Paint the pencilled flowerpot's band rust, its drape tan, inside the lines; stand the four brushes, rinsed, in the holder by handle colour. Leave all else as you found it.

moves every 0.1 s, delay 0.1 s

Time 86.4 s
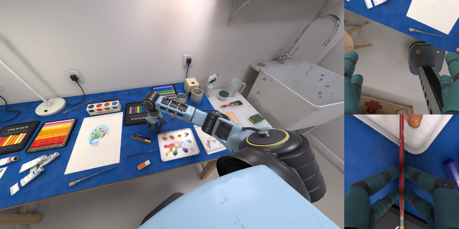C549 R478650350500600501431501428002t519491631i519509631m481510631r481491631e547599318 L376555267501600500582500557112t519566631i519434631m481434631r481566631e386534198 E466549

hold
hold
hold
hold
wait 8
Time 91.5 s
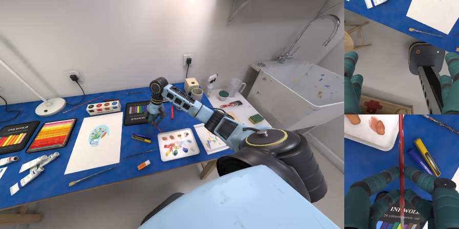C549 R475631345475595479421468448001t519491631i519509631m481510631r481491631e551600317 L376555267501600500582500557112t519566631i519434631m481434631r481566631e386534198 E466549

R499489490488510511500
R500489490488510511500
R500489491487511510500
R500489492487511509500
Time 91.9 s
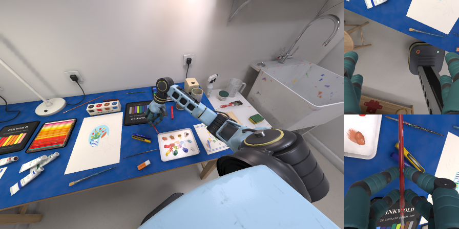C549 R474627342461587470421452463001t519491631i519509631m481510631r481491631e555603314 L376555267501600500582500557112t519566631i519434631m481434631r481566631e386534198 E466549

R500489493486512509500
R500490493486512508500
R501490492486512508500
R501490492487512507500
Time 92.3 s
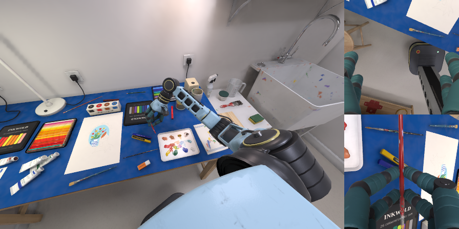C549 R474623339448577464422440483001t519491631i519509631m481510631r481491631e557606311 L376555267501600500582500557112t519566631i519434631m481434631r481566631e386534198 E466549

R502490492487512507500
R502490493486512507500
R502490494486512507500
R502491494486512508500
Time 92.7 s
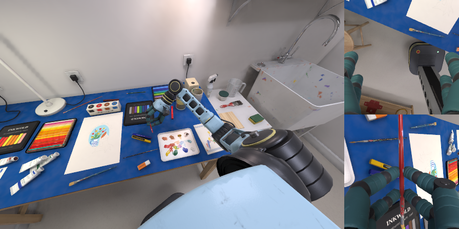C549 R474620337437567461426432504001t519492631i519509631m481510631r481491631e559609306 L376555267501600500582500557112t519566631i519434631m481434631r481566631e386534199 E466549

R502492494486512507500
R503494494486512507500
R504494494486512507500
R504495494486512507500e503512479
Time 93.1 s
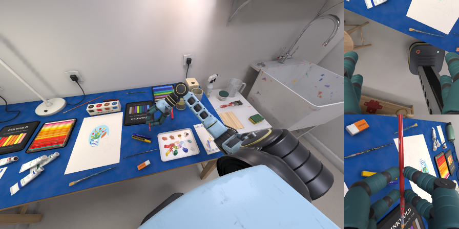C549 R474617335426555460434429525001t519492631i519508631m481510631r481491631e561612301 L376555267501600500582500557112t519566631i519434631m481434631r481566631e386534199 E466549

R504495494486512506500
R504495494486512506500t500509495i500486493r500514493
R506495495486512505500
R507495496486512506500
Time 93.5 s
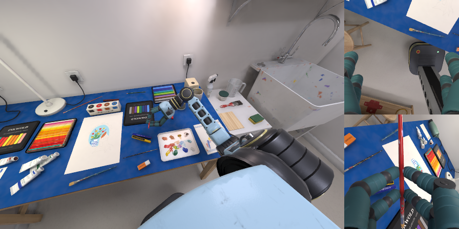C549 R475615333417543464444431546001t519492631i519508631m481510631r481491631e563616293 L376555267501600500582500557112t519566631i519434631m481434631r481566631e386534199 E466549

R508496496486512505500
R507497496486512506500
R508498496485511505500
R508497497485512506500
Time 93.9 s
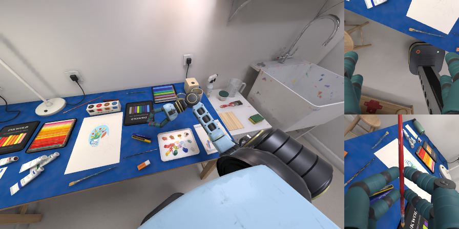C549 R477614332410532470456437564000t519492630i519508631m481510631r481491631e565619285 L376555267501600500582500557112t519566631i519434631m481434631r481566631e385534199 E466549

R508498497485512505500
R508498497486512505500
R508499497486512505500
R509499497486512506500
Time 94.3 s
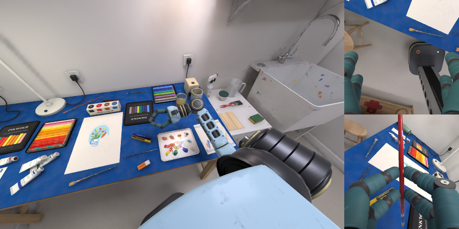C549 R479613332405522478469447579000t519492630i519508631m481510631r481491631e566620277 L376555267501600500582500557112t519566631i519434631m481434631r481566631e385534199 E466549

R509501498485512506500
R509502498485511505500
R510504498485511505500
R510504499485511505500
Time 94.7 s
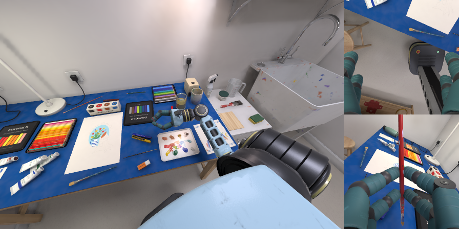C549 R482613332402514488484460590000t519496628i519503629m481508630r481493630e566621268 L376555267501600500582500557112t519566631i519434631m481434631r481566631e385534199 E466549

R511505499485512505500t500505498i500491496m500490495
R511506499485512505500
R499498500503498499500t500500502i500500502m500499501r500500502
R495496499
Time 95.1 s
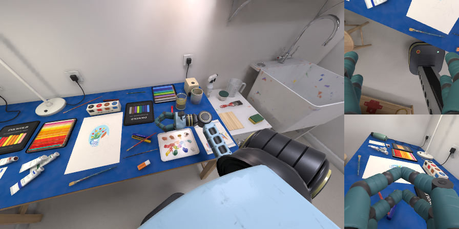C549 R485614332400507500498476597000t519495629i519504629m481506629r481495629e565621261 L376555267501600500582500557112t519566631i519434631m481434631r481566631e385534199 E466549

Rt500501502r500501502
Rt500501500i500497499m500497499r500503499
R501499499501499500500t500506498i500490496m500490496r500510496
R501499499t500510495i500484492m500484493r500515492
